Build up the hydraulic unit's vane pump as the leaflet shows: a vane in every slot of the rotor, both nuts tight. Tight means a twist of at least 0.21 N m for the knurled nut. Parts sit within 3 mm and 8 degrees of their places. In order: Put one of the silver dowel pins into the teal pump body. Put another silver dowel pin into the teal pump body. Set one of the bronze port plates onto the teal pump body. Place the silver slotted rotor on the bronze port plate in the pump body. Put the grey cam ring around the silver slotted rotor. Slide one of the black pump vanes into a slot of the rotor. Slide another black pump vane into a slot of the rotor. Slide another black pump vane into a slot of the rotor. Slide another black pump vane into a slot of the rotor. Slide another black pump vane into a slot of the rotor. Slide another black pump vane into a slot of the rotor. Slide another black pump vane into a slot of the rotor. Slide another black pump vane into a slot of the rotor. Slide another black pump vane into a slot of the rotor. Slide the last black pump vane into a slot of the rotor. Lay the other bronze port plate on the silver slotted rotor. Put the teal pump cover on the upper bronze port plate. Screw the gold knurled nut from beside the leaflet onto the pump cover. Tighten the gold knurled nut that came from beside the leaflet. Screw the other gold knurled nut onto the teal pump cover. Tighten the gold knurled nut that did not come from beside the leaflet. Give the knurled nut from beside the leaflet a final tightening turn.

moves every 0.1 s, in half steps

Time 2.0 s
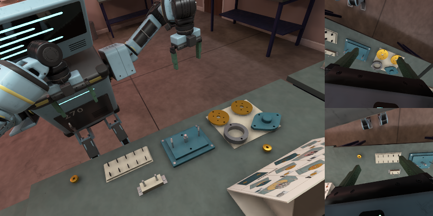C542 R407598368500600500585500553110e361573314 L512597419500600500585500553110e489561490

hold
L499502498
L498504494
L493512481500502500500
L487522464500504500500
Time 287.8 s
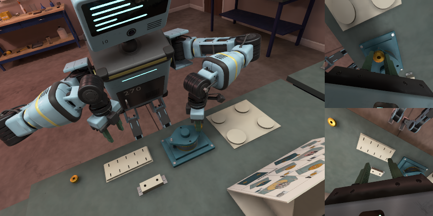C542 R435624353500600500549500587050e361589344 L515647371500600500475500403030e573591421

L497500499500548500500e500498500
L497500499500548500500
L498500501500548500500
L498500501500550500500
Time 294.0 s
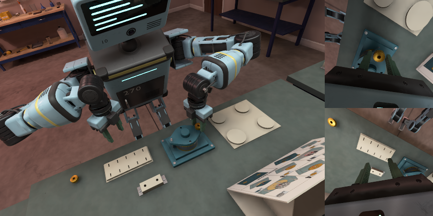C542 R435624353500600500549500587050e361589344 L515647371500600500566500425040e573588421

L500500500500400500500
L500498500500400500500
L500498500500400500500
L500500500500398500500e498490501
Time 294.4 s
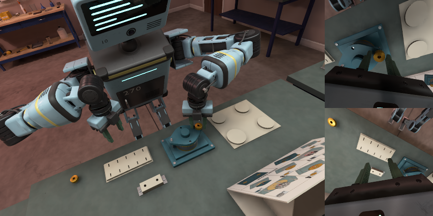C542 R435624353500600500549500587050e361589344 L515647371500600500600500491040e573587421

L500500500500400500500e499486503
L500500500500400500500e499486503
L500500500500402500500e498490501
L500500500500400500500e498490501
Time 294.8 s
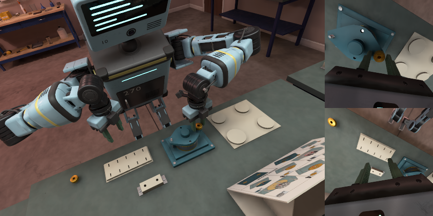C542 R435624353500600500549500587050e361589344 L515647371500600500579499562040e572584422

L500500500500400500500e498492501
L500498500498400501500e499490503
L500500500498400501500e499490503
L500500500500402500500e498490501
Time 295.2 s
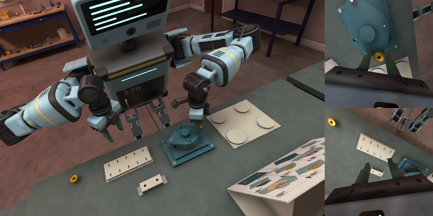C542 R435624353500600500549500587050e361589344 L515647371500600500515500599040e572582422

L500502500500418500500e498492501
L499500498500440500500
L500500500500468500500
L500498500500490500500
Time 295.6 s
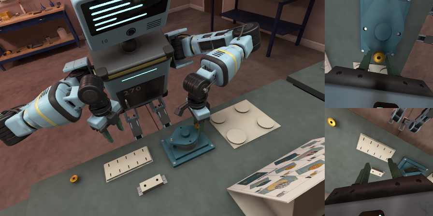C542 R435624353500600500549500587050e361589344 L514647371500600500470500595040e571581422

L500500500500498500500
L500502500500500500460
hold
hold
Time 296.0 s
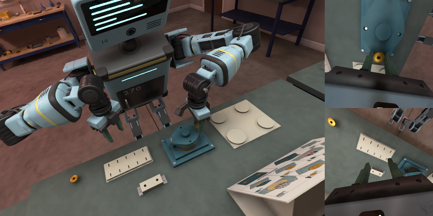C542 R435624353500600500549500587050e361589344 L514647371500600500469500595030e571581422

L500500500
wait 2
L500500500500516500500
L500500500500536500500
L500500500500556500500
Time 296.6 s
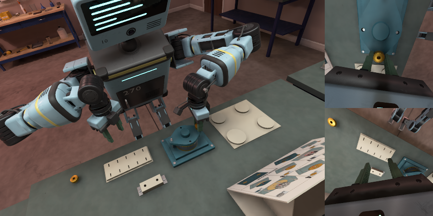C542 R435624353500600500549500587050e361589344 L514647371500600500481500598030e572581422

L500500500500570500500e503504501
L500500500500578500500e500502500
L500500500500580500500e502506499
L500500500500580500500e502510499
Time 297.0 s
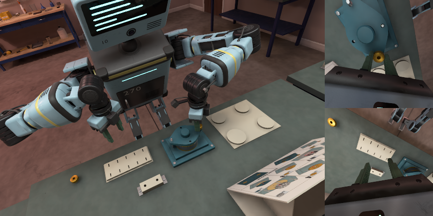C542 R435625353500600500549500587050e361589344 L514647372500600500529500596030e572583422

L500500500500578500500e502508499
L499500498500578500500e502508499
L499500498500580500500e502506499
L499500498500580500500e502508499
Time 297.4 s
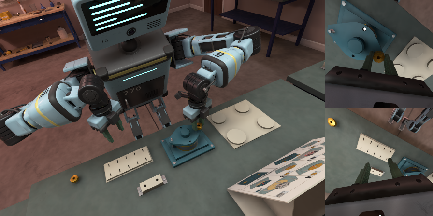C542 R435624353500600500549500587050e361589344 L515647372500600500582500557030e572584422

L499500498500580500500e502508499
L499500496500578500500e502508499
L499500496500580500500e499504498
L499500496500580500500
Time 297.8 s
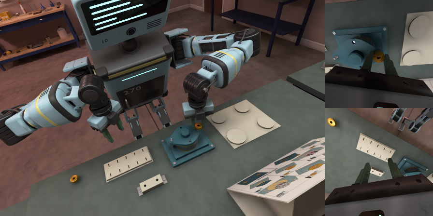C542 R435625353500600500549500587050e361589344 L515647372500600500600500501030e573586422

L499500496500578500500
L499500496500578500500
L497500497500580500500
L497500497500580500500e499502498
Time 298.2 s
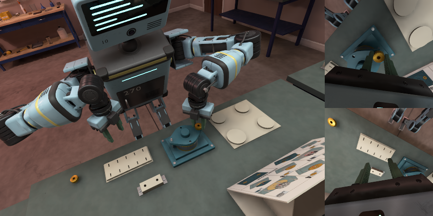C542 R435624353500600500549500587050e361589344 L515647372500600500583500445030e573588422

L497500497500580500500e499500498
L497500497500580500500e499504498
L497500497500578500500e499506498
L495500498500578500500e499506498
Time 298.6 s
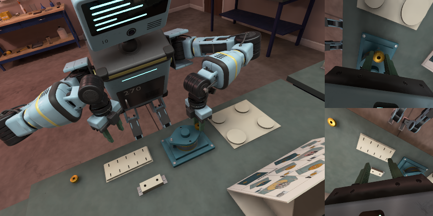C542 R435625353500600500549500587050e361589344 L515647372500600500545500411030e573589422

L495500498501580502500e499506496
L496500500501580502500e500502500
L496500500501582502500
L496500500500580500500
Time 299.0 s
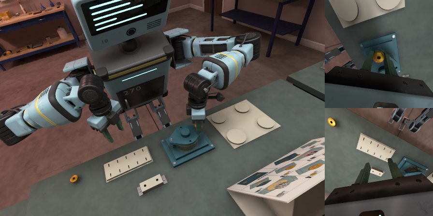C542 R435624353500600500549500587050e361589344 L515647371500600500480500402030e573590422

L496500500500580500500
L496500500501580502500
L496500501501582502500e500502500
L496500501500580500500
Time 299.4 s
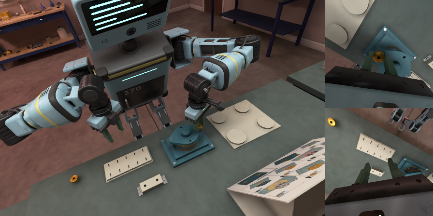C542 R435624353500600500549500587050e361589344 L515647371500600500428500430030e574592421

L496500501500580500500
L496500501501580502500
L496500501501582502500e499504498
L496500501500580500500e499502498
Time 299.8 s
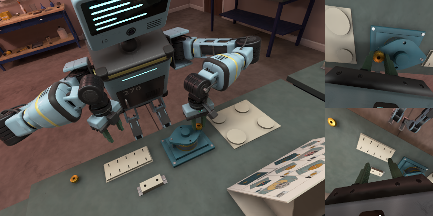C542 R435625353500600500549500587050e361589344 L515647371500600500402500482030e574593421

L497500503500582500500e500502500
L498500501500582500500e500502500
L497500499500580500500e499504498
L498500501500566500500e499506498
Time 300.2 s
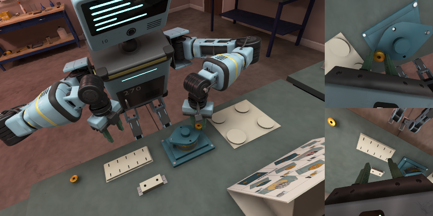C542 R435625353500600500549500587050e361589344 L515647371500600500408500540031e574593421

L498500501500546500500e500502500
L498500501500526500500
hold
hold
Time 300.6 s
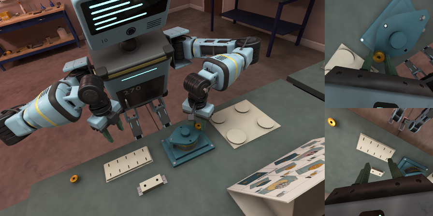C542 R435625353500600500549500587050e361589344 L515647371500600500418500558031e574594421

hold
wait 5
L498500501500490500500
L498500501500478500500
L498500501500462500500
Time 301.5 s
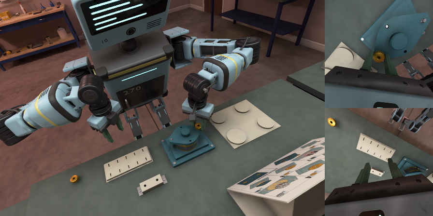C542 R435625353500600500549500587050e361589344 L515647371500600500414500552031e574594421

L499500503500452500500
L499500503503448501500
L499500503503444501500
L499500503500442500500e501492502
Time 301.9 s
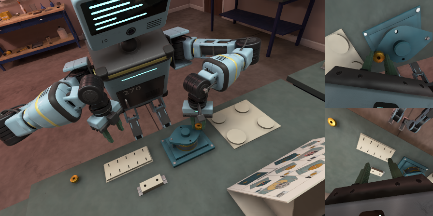C542 R435625353500600500549500587050e361589344 L515647371500600500402500518030e574594421

L499500503500442500500e501490502
L497500503501444502500e501494502
L497500503501446502500
L497500503501444502500
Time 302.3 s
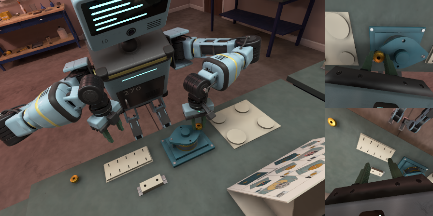C542 R435624353500600500549500587050e361589344 L515647371500600500402500478030e573592421

L497500503501444502500
L497500503501446502500
L497500503501448502500
L497500503501456502500e501492502
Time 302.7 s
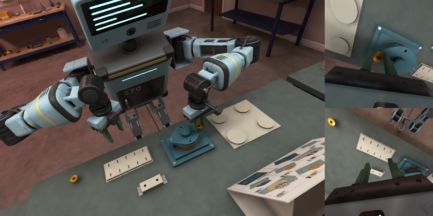C542 R435625353500600500549500587050e361589344 L515647371501600500418500442030e574592421

L497500503501468502500
L495500504501482502500
hold
hold
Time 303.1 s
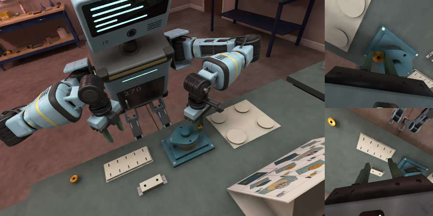C542 R435624353500600500549500587050e361589343 L515647371500600500428500431030e573591421

hold
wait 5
L494500502501488502500
L494500502501476502500
L494500502501464502500
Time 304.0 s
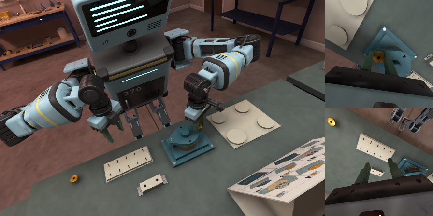C542 R435625353500600500549500587050e361589343 L515647371500600500432500427030e573591421

L494500502501456502500
L494500502500450500500
L494500502500450500500
L494500502499450503500e501492504
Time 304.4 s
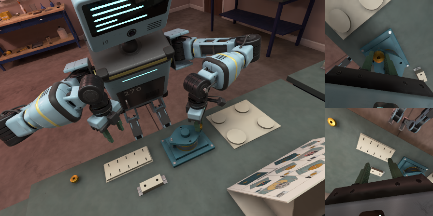C542 R435624353500600500549500587050e361589343 L515647371501600500463500407030e573591421

L494500502499450503500
L494500500501448502500
L494500500501448502500
L494500500499450503500
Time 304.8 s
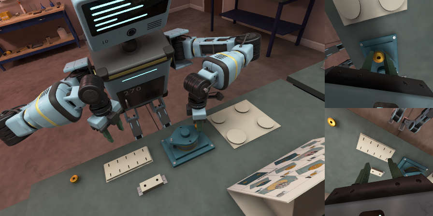C542 R435625353500600500549500587050e361589344 L515647371501600500499500400030e573590421

L494500500498450501500
L496500500500450500500e500492500
L496500500499450503500e498490501
L495500498499448503500
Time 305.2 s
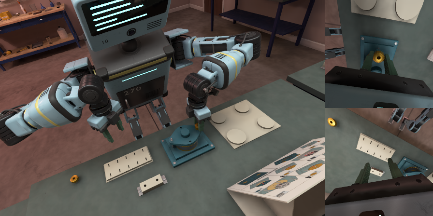C542 R435624353500600500549500587050e361589344 L515647372501600500535500406030e573589422

L495500498498450501500
L495500498500450500500
L495500498498452501500
L495500498498460501500
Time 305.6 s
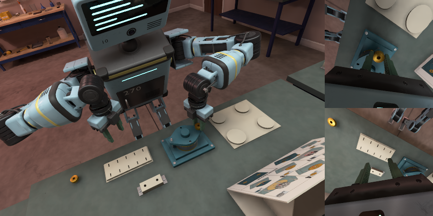C542 R435624353500600500549500587050e361589344 L515647372501600500562500422030e573589422

L495500498498470501500
L497500497498482501500
hold
hold
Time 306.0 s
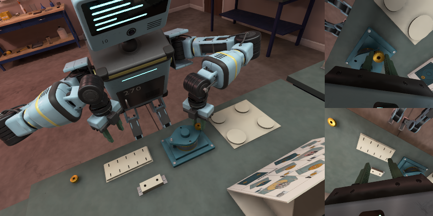C542 R435624353500600500549500587050e361589344 L515647372501600500575500434030e573589422

hold
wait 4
L497500497498500501514
hold
hold
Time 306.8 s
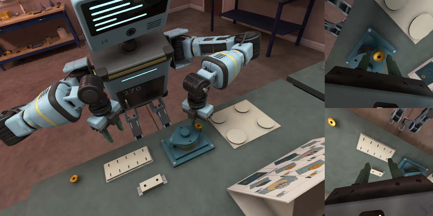C542 R435625353500600500549500587050e361589344 L515647371500600500575499434044e573589421

L500500500
hold
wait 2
L500498500
L500494500
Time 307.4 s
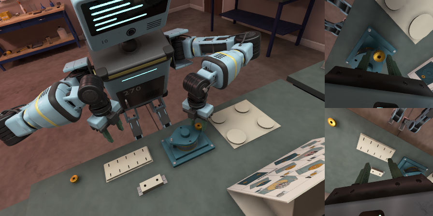C542 R435624353500600500549500587050e361589344 L515647371500600499575499434044e573589422

L500484500
L503476501500498500500
L508470504500492500500e502478510
L513470506500488500500
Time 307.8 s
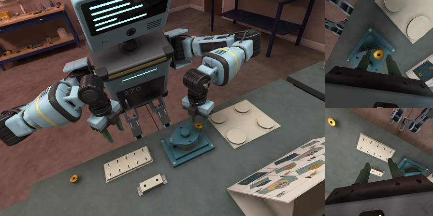C542 R435625353500600500549500587050e361589344 L515643372500600499576499435044e573586423

L521474511500482500500
L529480515503474501500
L534484517502470499500
L537486518500468500500
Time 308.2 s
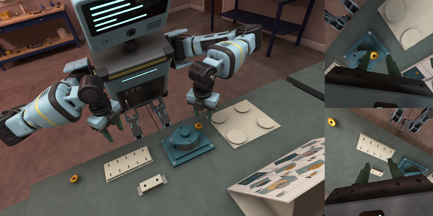C542 R435624353500600500549500587050e361589344 L521638375500600500587500451044e576584428

L537490518500468500500
L537494518500466500500
L534496517500466500500
L534498517500466500500
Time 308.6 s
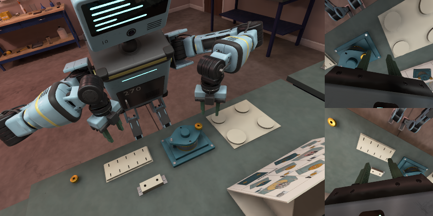C542 R435624353500600500549500587050e361589344 L528636378500600500596500471044e580584436

L533498515500468500500e512496532
L533498515500468500500
L531498514500468500500
L532500516502468499500
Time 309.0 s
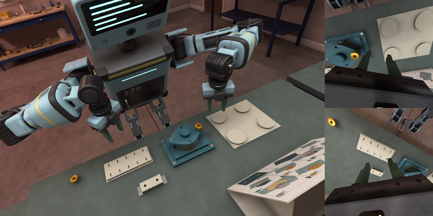C542 R435625353500600500549500587050e361589344 L536636382500600500600500499044e583584443

L532498516502468499500
L532498516500466500500
L532498516500466500500
L532498516500468500500
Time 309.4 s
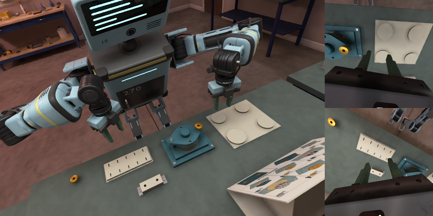C542 R435625353500600500549500587050e361589344 L542635385500600500598500521044e585586450

L532498516500468500500
L529498515500468500500
L526498514500472500500e503498525
L521498511500480500500
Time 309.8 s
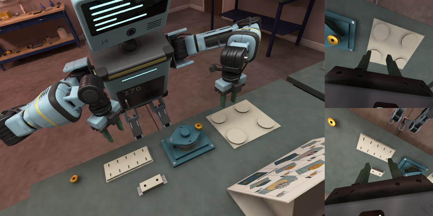C542 R435625353500600500549500587050e361589344 L549635389500600500589500546044e587586456

L515498507500486500500
L507498502499492498500
hold
L500500500
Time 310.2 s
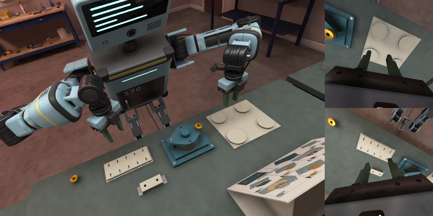C542 R435624353500600500549500587050e361589343 L551634390500600500585500552044e587586458

hold
hold
R495502498
R488506496500502500500
R469516492500504500500
